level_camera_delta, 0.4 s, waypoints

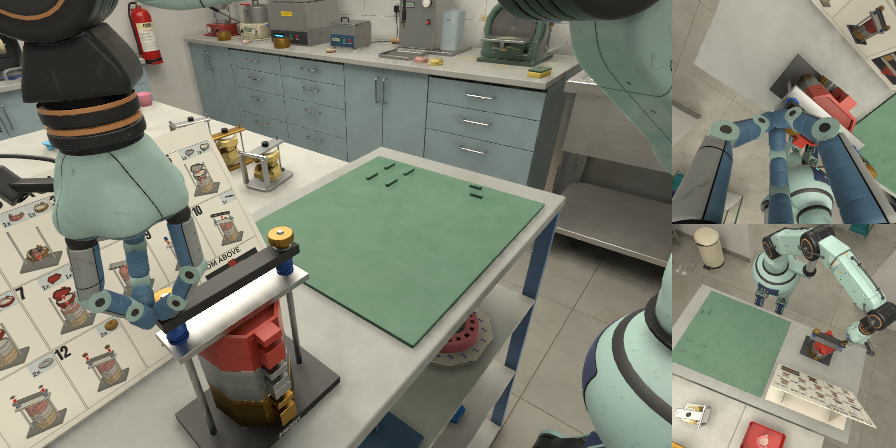R -167 245 274, 0 100 -1, 56 1 83, 10, tips 0 -16 148, 9 -11 142, -7 -4 143. Base. Camera 476, -3 53 84, 100 5 0

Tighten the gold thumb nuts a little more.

R500500502500498500491t500514494i485507496m513501495 B500500500
